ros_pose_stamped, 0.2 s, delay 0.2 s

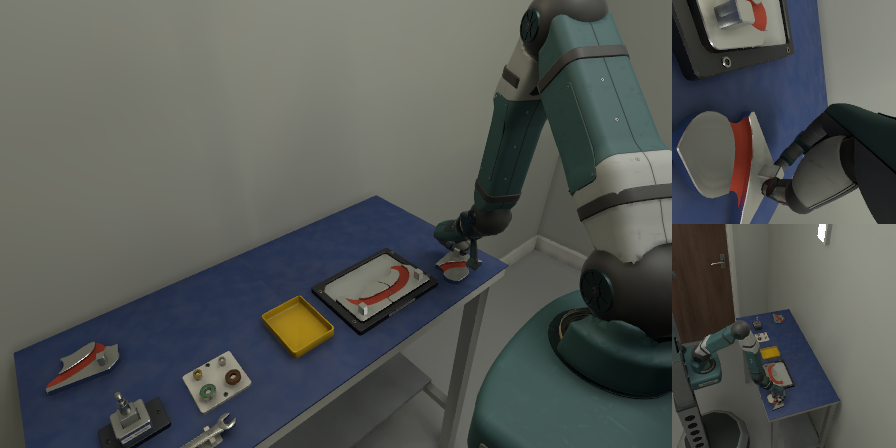R 438 -290 32, -2 -57 -82, 100 6 -7, 2, tips 16 34 124, 16 59 125, 7 44 69. Camera 34 472 643, 63 -56 -54, -68 -73 -4
pose: {position: {x: 0.4382, y: -0.2903, z: 0.0324}, orientation: {x: 0.647, y: 0.702, z: -0.225, w: 0.192}}
gripper: {position: 0.0023}
thumb: {thumb_x: 0.0159, thumb_y: 0.0340, thumb_z: 0.1240}
index: {index_x: 0.0159, index_y: 0.0586, index_z: 0.1252}
middle: {middle_x: 0.0068, middle_y: 0.0440, middle_z: 0.0685}

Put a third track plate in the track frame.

pose: {position: {x: 0.4481, y: -0.2790, z: 0.0725}, orientation: {x: 0.653, y: 0.707, z: -0.211, w: 0.171}}
gripper: {position: 0.0000}
thumb: {thumb_x: 0.0192, thumb_y: 0.0637, thumb_z: 0.1105}
index: {index_x: 0.0215, index_y: 0.0289, index_z: 0.1098}
middle: {middle_x: 0.0068, middle_y: 0.0440, middle_z: 0.0651}
